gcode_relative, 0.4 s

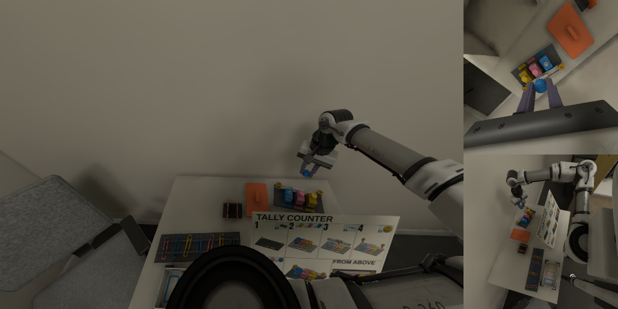R 627 -277 236, 0 1 -100, 54 84 1, 23. Base. Camera 252 2 702, 71 2 -71, 2 -100 0

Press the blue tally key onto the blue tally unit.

G91 G1 X12.8 Y13.4 Z-93.6 A-0.1 B0.2 C5.6 S0.0
